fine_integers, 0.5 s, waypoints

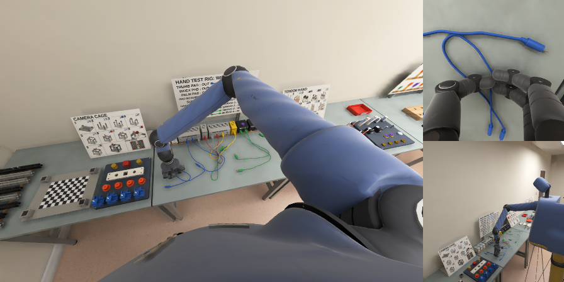R 575 138 2, 0 0 -100, -18 98 0, 0, tips 0 -9 158, 15 7 159, -15 8 160. Base. Head -12 52. Camera 132 -18 882, 60 -13 -79, -21 -98 0
57486,13770,162,2763,-31281,-39,0,0,-879,15769,1517,711,15930,-1517,770,15960,0,0,0,-2085,9072

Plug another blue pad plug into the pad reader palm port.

56263,13210,180,2212,-31381,-46,0,0,-746,15666,1517,639,15892,-1517,647,15901,-4,12,-2,-2079,9071
